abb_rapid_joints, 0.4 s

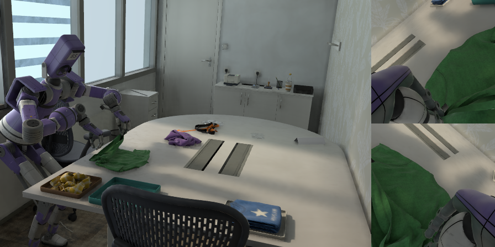R joints 93 49 -70 137 42 -89 67, 437 -98 99, -4 -1 -100, 98 21 -4, 8, tips 14 37 124, 21 60 126, 3 60 126, -13 62 122. L joints 94 61 -68 134 46 -78 60, 470 164 112, 0 0 -100, -98 17 1, 0, tips 16 -42 126, 23 -52 126, 5 -50 126, -12 -47 122. Torso joints 329. Base. Camera 1460 -1847 782, -27 93 -26, 95 29 6
T_ROB_R: MoveAbsJ [92.5,49.1,-69.7,136.9,41.5,-88.7,67.1], vmax, fine, tool0;
T_ROB_R: g_MoveTo 7.8;
T_ROB_R: Set_thumb [14.5,36.7,124.2];
T_ROB_R: Set_index [21.3,59.5,126.1];
T_ROB_R: Set_middle [3.5,59.5,126.0];
T_ROB_R: Set_ring [-12.7,62.0,121.7];
T_ROB_L: MoveAbsJ [94.5,61.4,-67.9,133.5,46.4,-77.6,60.5], vmax, fine, tool0;
T_ROB_L: g_MoveTo 0.0;
T_ROB_L: Set_thumb [16.4,-41.9,125.9];
T_ROB_L: Set_index [23.4,-51.7,126.1];
T_ROB_L: Set_middle [4.7,-50.2,126.2];
T_ROB_L: Set_ring [-12.2,-47.2,121.6];
Set_torso [329.2];
Set_base [0.0,0.0,0.0];

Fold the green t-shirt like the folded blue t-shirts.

T_ROB_R: MoveAbsJ [90.1,44.7,-73.2,135.6,41.4,-88.4,64.3], vmax, fine, tool0;
T_ROB_R: g_MoveTo 28.9;
T_ROB_R: Set_thumb [14.8,24.9,124.4];
T_ROB_R: Set_index [20.7,68.4,125.5];
T_ROB_R: Set_middle [3.9,68.3,125.2];
T_ROB_R: Set_ring [-12.7,69.0,121.7];
T_ROB_L: g_MoveTo 0.1;
T_ROB_L: Set_thumb [17.9,-70.6,114.0];
T_ROB_L: Set_index [19.2,-34.1,118.2];
T_ROB_L: Set_middle [4.8,-41.2,121.4];
T_ROB_L: Set_ring [-12.1,-47.4,121.4];
